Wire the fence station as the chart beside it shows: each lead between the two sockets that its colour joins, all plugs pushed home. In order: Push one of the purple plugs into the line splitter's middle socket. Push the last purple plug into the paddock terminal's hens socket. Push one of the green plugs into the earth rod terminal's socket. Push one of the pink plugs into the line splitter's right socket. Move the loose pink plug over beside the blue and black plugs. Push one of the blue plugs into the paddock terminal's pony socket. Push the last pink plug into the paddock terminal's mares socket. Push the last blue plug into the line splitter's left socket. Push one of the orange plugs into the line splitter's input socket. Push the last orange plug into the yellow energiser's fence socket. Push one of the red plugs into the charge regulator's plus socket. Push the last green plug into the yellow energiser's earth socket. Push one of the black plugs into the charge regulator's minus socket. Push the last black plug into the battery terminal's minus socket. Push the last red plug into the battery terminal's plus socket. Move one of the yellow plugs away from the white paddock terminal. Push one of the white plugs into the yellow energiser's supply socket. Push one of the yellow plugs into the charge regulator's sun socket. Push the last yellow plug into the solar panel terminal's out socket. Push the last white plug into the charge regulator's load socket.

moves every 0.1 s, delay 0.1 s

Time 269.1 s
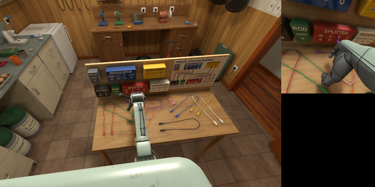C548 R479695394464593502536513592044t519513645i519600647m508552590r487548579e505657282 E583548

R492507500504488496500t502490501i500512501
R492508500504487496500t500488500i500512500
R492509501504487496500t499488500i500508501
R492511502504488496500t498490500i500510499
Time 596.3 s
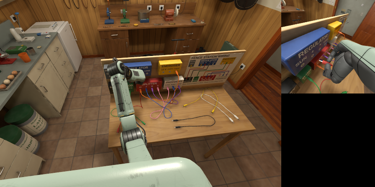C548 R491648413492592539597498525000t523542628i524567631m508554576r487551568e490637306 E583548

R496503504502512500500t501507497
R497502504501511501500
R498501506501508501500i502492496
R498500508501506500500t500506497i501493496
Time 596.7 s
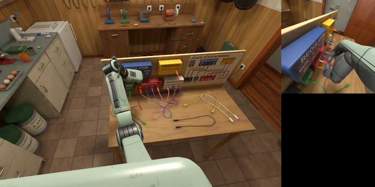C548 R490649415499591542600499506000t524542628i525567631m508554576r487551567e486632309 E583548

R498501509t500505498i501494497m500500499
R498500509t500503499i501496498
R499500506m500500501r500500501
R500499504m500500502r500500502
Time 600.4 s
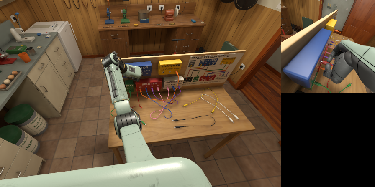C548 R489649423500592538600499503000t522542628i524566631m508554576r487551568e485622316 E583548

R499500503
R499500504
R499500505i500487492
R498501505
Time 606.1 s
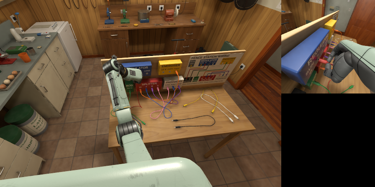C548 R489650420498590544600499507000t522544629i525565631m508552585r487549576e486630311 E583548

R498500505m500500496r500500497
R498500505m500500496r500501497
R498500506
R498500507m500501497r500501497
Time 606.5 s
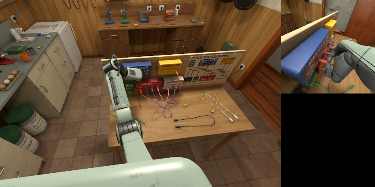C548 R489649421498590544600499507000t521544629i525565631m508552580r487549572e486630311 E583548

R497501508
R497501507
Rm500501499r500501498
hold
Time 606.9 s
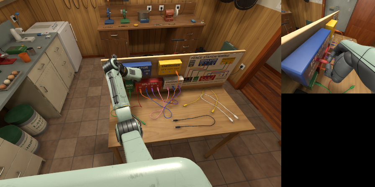C548 R489650422498590544600499507000t521544628i525565631m508553577r487550569e486629312 E583548

hold
R498500504
R499500503
R499499502
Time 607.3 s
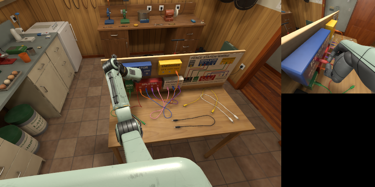C548 R489650422498589545600499507000t521544628i525565631m508554576r487551567e486629312 E583548

R500499500
R500499499
hold
R500499498
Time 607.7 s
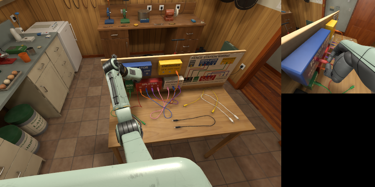C548 R489649421498590545600499507000t522544629i525565631m508554576r487551567e486629311 E583548

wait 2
R499499500r500501500
Rt501506496i501495496m500500502r500500503
Rt501498500i500504499m500499504r500497507
R500500500t501493500i499511500m500498511r500499508
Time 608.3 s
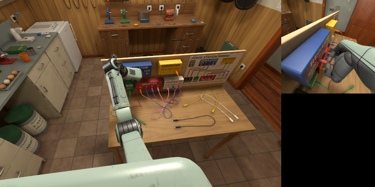C548 R489649421498590544600499507000t522544629i525565631m508554576r487552568e486629311 E583548

Rt500492500i498511500m500499507r500499507
Rm500500503r500499506
Ri500502500m500500503
Rm500500503
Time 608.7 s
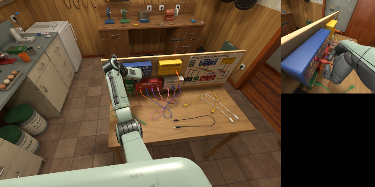C548 R489649421498589545600499507008t522537628i523577630m508553585r487549578e486629311 E583548

hold
Rm500500502
R500499500t500499500i499501500m500500502
R500497498
R501494495
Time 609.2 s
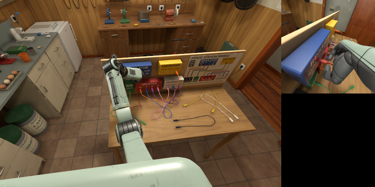C548 R489649421498589545600499507009t522536628i524577630m508552589r487548579e486629311 E583548

R501492488
R502493481
R504501474498499499500
R506511470497498499500
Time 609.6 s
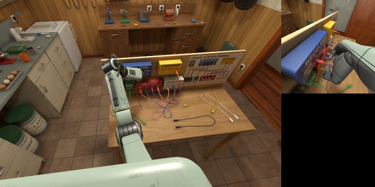C548 R490646416498589545600499507010t522535628i523578630m508552590r487548579e486632308 E583548

R507519469496497498500
R507523470495496497500
R507525472494495497500
R507526473494495497500
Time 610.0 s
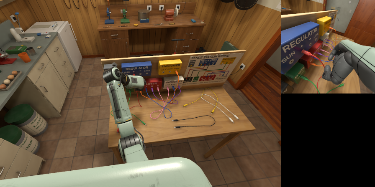C548 R492654402499592540599496512010t522535628i523578630m508552590r487548579e489643299 E583548

R507526474492494496500
R507525476491493494500
R506522480490492494500
R506519484489491494500
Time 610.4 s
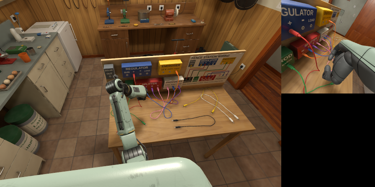C548 R495666390501596529597492522010t522535628i523578630m508552590r487548579e492651289 E583548

R505516488488491494500
R504514491489491494500
R504514491489490494500
R504514491489490493500
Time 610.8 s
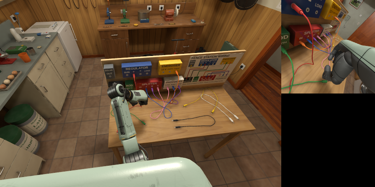C548 R497674383507599513592489537010t522535628i523578630m508552590r487548579e493653286 E583548

R504513492489491493500
R503513493489491494500
R503514493489491494500
R504515493489491494500
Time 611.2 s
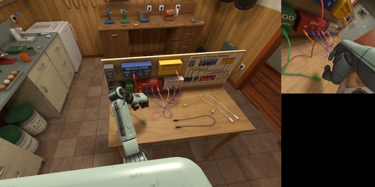C548 R500680378516599497584488552010t522535628i523578630m508552590r487548579e494654284 E583548

R504517492489491494500
R504520491490491494500
R504525489490490494500
R505529488490491494500
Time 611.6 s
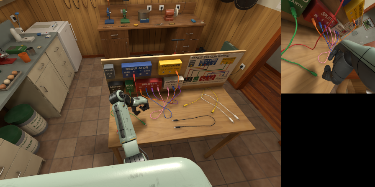C548 R502688374526595484575491566010t522535628i523578630m508552590r487548579e494655283 E583548

R505530489491492495500
R505530490492493496500
R504525492495495497500
R502519494497497498500
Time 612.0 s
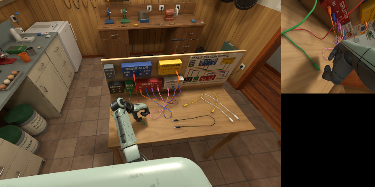C548 R505701368536590474565496576010t522535628i523578630m508552590r487548579e495657278 E583548

R501513496498498499500
R501507498
R500503499499499500500
R500501500
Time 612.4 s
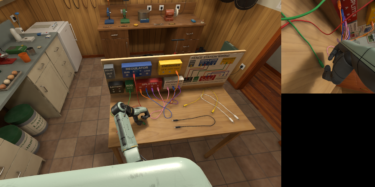C548 R506707366539588472563497578010t522535628i523578630m508552590r487548579e496658277 E583548

R500500500500500500500
hold
hold
R500502501
R500504501500501500500
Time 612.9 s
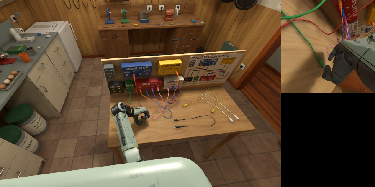C548 R506707366539588472562498578010t522535628i523578630m508552590r487548579e495658277 E583548

R500509501
R500513501500502499500
R501514501500502499500
R500513501500502499500
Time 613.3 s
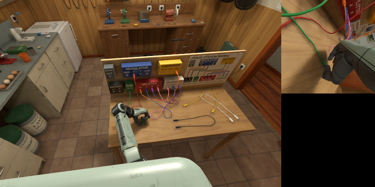C548 R506712366539587470564497577010t522535628i523578630m508552590r487548579e495658278 E583548

R500510501
R499506500
R500503500
hold
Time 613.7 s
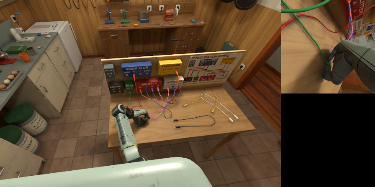C548 R506715367540587470565496576010t522535628i523578630m508552590r487548579e494657279 E583548

hold
Rt500501500i500499501
Rt500504500i500496501
hold
Ri500496501
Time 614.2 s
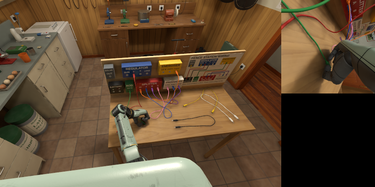C548 R506715367539587470565496576009t522537628i523577630m508552590r487548579e495657279 E583548

Rt500502500i500495500
hold
Rt500502500i500495500
Rt500503500i500496500
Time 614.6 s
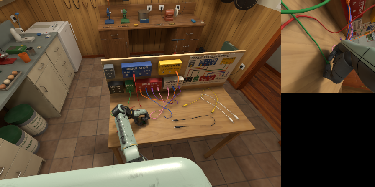C548 R506715367539587470565496576003t522540628i524572630m508552590r487548579e495657279 E583548

Ri500496500
Rt500503500i500496501
Rt500500499i500499500
Rt501502499i501498499m500500498r500500498
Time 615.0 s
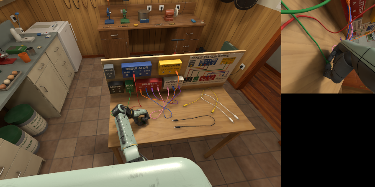C548 R506715367539587470565496576000t522542629i524570630m508552590r487548579e494657279 E583548

R500501498t501504497i501496497m500499496r500500496
R500497498t501506497i501494497
R500493499i501495498m500500496r500500496
R500490500t501504498i501496499m500500496r500500497
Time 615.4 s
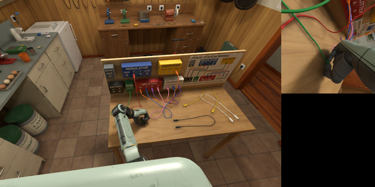C548 R506714366539587470565497576000t522542628i525569629m508552586r487548576e495657279 E583548

R500489500t500502499i500498500m500500496r500500497
R500490500m500500496r500501497
R500494500
Ri500497499m500501498r500501498
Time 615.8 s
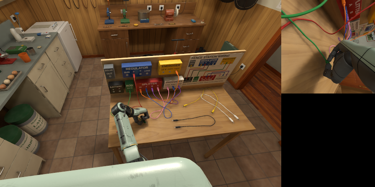C548 R506710367539587470565497576000t522542628i525569630m508552581r487549572e495657279 E583548

R500499500
hold
hold
hold
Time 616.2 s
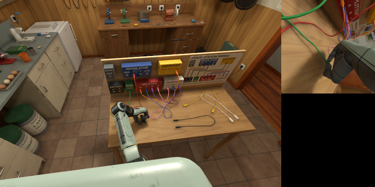C548 R506709367539587470565497576000t522542628i524569630m508553579r487550570e495657279 E583548

hold
R501499500500499500500
R502498500499497501500
R504496501499495502500
R505494501499492502500
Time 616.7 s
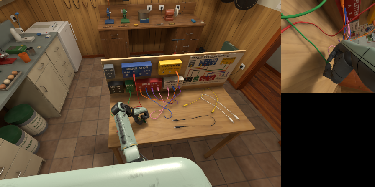C548 R506709367540587470564498577000t522542628i524569630m508553579r487550570e495657278 E583548

R507491501498489502500t501504499r500501500
R510489503498487502500i501496498m500501499r500501499
R511488504498486502500t501505499i501495498m500501498r500501498
R510488504498486502500t501506498i501494497m500501497r500501498
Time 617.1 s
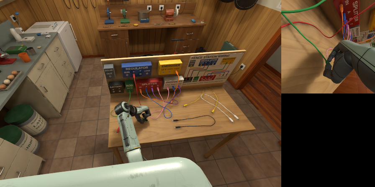C548 R510705368541588474551502586000t522542628i524569630m508553579r487550570e498660275 E583548

R510487505497486502500t501507497
R511487506497485502500i501493496
R512486507497485502500
R512486507497486502500t501508496
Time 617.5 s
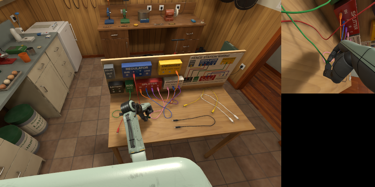C548 R515700370543588480530507595000t522542629i524569631m508554576r487551568e502661272 E583548

R512486507497486501500
R513485508497485501500
R513484509497485501500
R512483509498486500500
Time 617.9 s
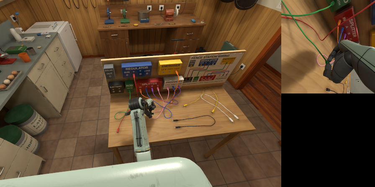C548 R520693373546588486507512599000t522542629i524569630m508554576r487551568e505661273 E583548

R512483509498486500500
R513483510497485500500
R512483511497485500500
R512483511497486499500
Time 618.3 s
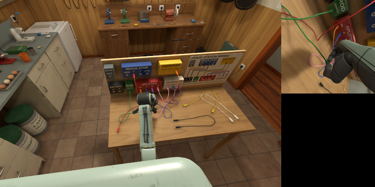C548 R527685378548588493485516598000t522542629i524569630m508554576r487551568e509659277 E583548

R512483512497486499500
R512483513498485499500
R512483513498485499500
R512483512498486499500
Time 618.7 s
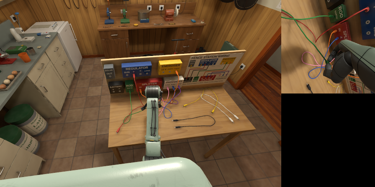C548 R532678383550587501463520591000t522542629i524569630m508554576r487551568e513656283 E583548

R512482513498486499500
R513483513498485499500
R513484514498485499500
R512484514498485499500
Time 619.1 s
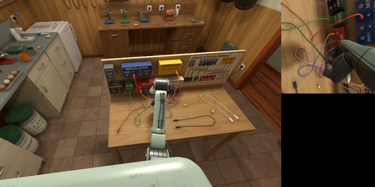C548 R538670389551586509444524579000t522542629i524569630m508554576r487551568e518651291 E583548

R512484514498486498500
R512484514498486498500
R511486514498485498500
R511487515499485498500
